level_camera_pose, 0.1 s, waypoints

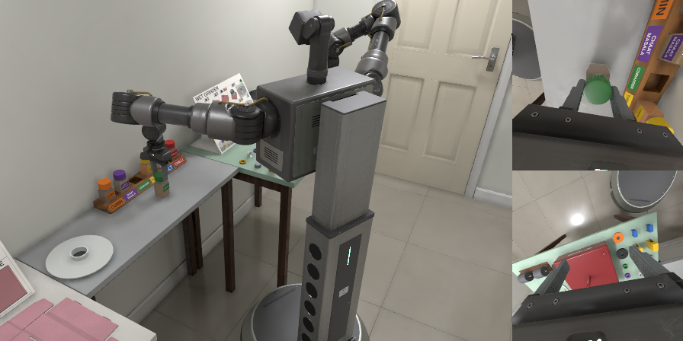R 302 734 1793, 0 100 0, -59 0 -81, 110. L -382 900 1483, 0 100 0, -83 0 56, 45. Base. Camera 996, 0 51 86, 100 0 0
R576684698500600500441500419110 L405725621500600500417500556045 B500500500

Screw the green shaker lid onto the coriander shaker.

R575684698500600499441500419110 L405727621500600500472500596033
